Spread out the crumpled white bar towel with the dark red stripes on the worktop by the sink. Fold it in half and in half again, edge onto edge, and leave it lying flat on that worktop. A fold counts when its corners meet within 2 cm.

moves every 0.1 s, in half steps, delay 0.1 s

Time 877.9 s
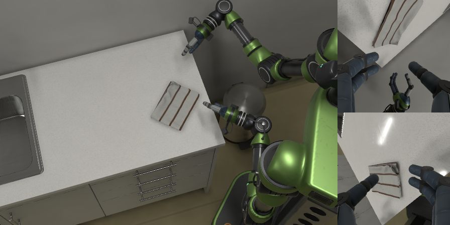C564 R523948546443574464537562569050t500466645i512533647m488532647e609923506 L547953479437550559431428488050t500534645i512467647m488467646e585938362

L499500497
hold
hold
hold
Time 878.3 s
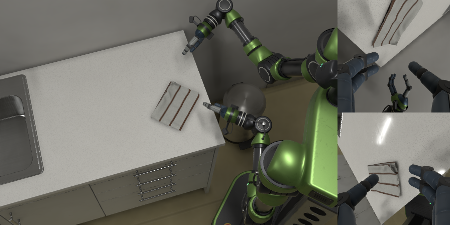C564 R523948546444575464537561570050t500466645i512533647m488532647e609923506 L547953479437551559431429487050t500534645i512467647m488467646e585938362

R500498493 L501498496
L500498493
R500498493
L499500494
hold
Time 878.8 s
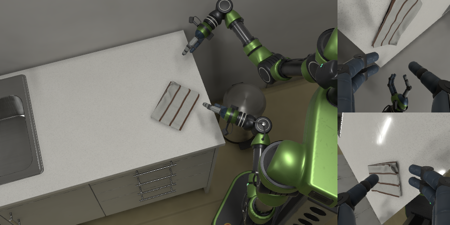C564 R523948545444575464537561570050t500466645i512533647m488532647e609923506 L547953478437551559431429487050t500534645i512467647m488467646e585938362

R499498497
hold
R497500491502500497500t500507500i500493500m500493500
R488508475509498489500t500512500i500488500m500488500
R477516458516496479500t500512500i500488500m500488500
R467524445523492469500t500512500i500487500m500488500
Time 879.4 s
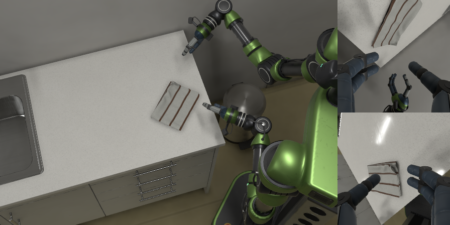C564 R522949544446577466539558571035t500473646i512526647m488525647e608924504 L547953478437551559431429487050t500534645i512467647m488467646e585938362

R463526437526492464500t500512500i500487500m500488500
R460530433527492463500t500504499i500496499m500496499
R459530432528492461500t500502500i500498500m500498500
R460532433528492461500t500502499i500497499m500498499
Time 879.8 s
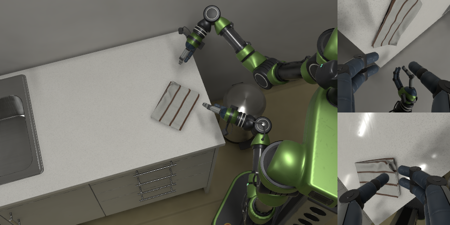C564 R516954533465591477545538581013t500484645i512515647m488515646e602924499 L547953478437551559431429487050t500534645i512467647m488467646e585938362

R462534434528492466500t500511496i500491497m500491497
R466542439527494470500t500504500i500496500m500496500
R471552445525496476500t500505498i500496498m500495498
R476560453524498482500t500496503i500502502m500502502
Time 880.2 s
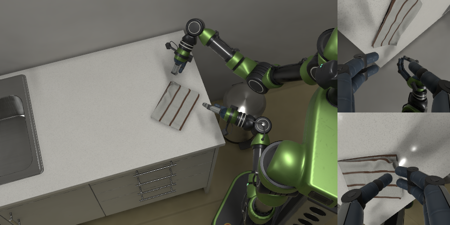C564 R510961523486599491547515587003t500490644i512510645m488510645e595923493 L547953478437551559431429487050t500534645i512467647m488467646e585938362

R482564462520500487500t500501500i500498500m500499500
R489558473514500493500t500497502i500502502m500502502
R494550487509500497500t500499501
R501538496t500498501i500503501m500502501
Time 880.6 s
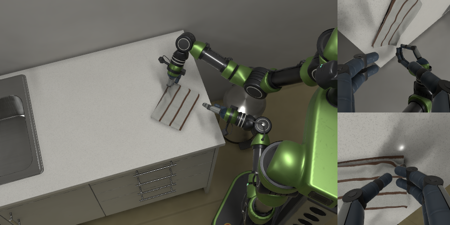C564 R507972518493600502548501588005t500489645i512510646m488511646e594923489 L547953478437551559431429487050t500534645i512467647m488467646e585938362

R505530503t500497500i500503500m500503500
R506524506t500497500i500503500
R506520506500500500500
R504516505
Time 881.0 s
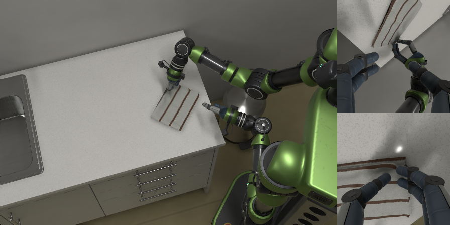C564 R507978518493600503548500588011t500485645i512513647m488513647e594924489 L547953478437551559431429487050t500534645i512467647m488467646e585938362

R503510502
hold
hold
Ri500501500
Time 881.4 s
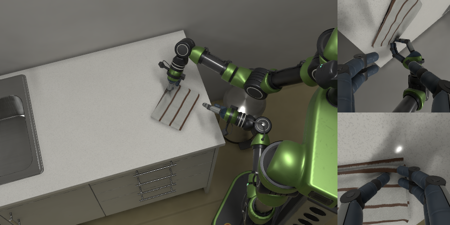C564 R507980519494600503547500588012t500485646i512515647m488514647e594923489 L547953478437551559431429487050t500534645i512467647m488467646e585938362

hold
hold
hold
hold
R503500499
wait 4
R501490498t500498500i500502499m500502500
R501480498
R503468499i500502500
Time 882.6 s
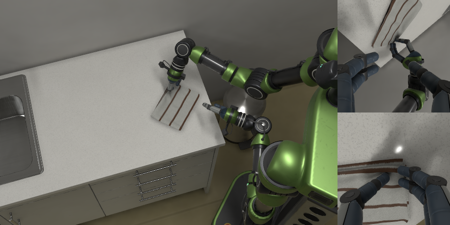C564 R507979519494600503548500588014t500484646i512515646m488515647e594923489 L547953478437551559431429487050t500534645i512467647m488467646e585938362

R504458501t500496500i500504501m500504500
R508448503t500493500i500507501m500507500
R510438507m500507500
R516430515498500503500
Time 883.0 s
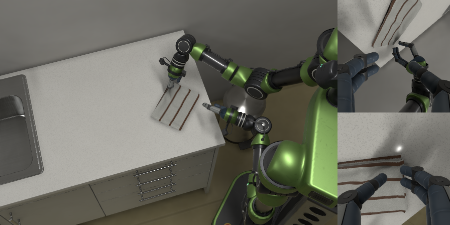C564 R508971520494600503547500588026t500478646i512521647m488521647e595924489 L547953478437551559431429487050t500534645i512467647m488467646e585938362

R522426524494502508500t500497500i500503500m500503500
R532430535489502517500t500494500i500506500m500506500
R539438543485502526500
R545446549481502533500
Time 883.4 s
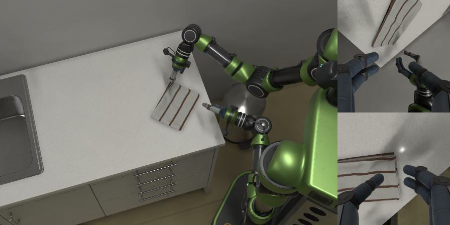C564 R512960524487599500548506587035t500473646i512525647m488525647e596924491 L546953478437551559431429487050t500534645i512467647m488467646e585938362

R545452551480504534500
R541460546482504531500
R534466539485504526500
R521480523491502518500
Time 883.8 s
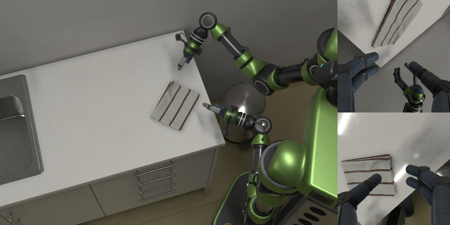C564 R518952533468594489547526585040t500471646i512528647m488528647e604926495 L547953478437551559431429487050t500534645i512467647m488467646e585938362

R511488509
hold
hold
hold
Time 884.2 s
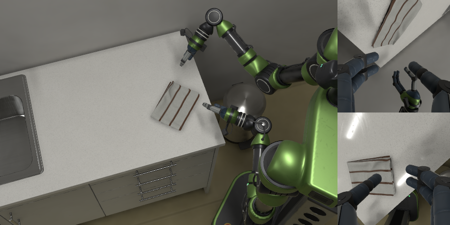C564 R520950535463592486546531583040t500471646i512528647m488528647e607927497 L547953478437551559431429487050t500534645i512467647m488467646e585938362

hold
hold
hold
hold
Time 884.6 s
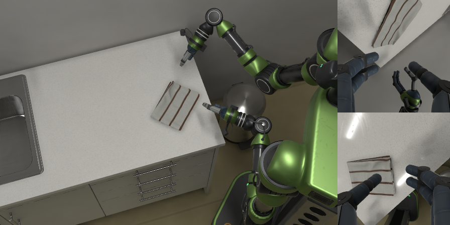C564 R520950535463592486546531583040t500471646i512528647m488528647e607927497 L547953478437551559431429487050t500534645i512467647m488467646e585938362

hold
hold
hold
hold
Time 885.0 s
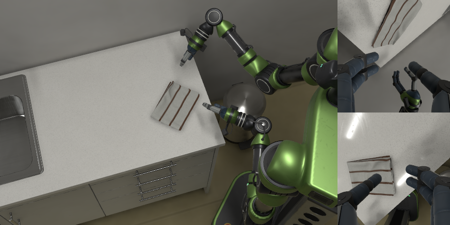C564 R520950535463592486546531583040t500471646i512528647m488528647e607927497 L547953478437551559431429487050t500534645i512467647m488467646e585938362

done
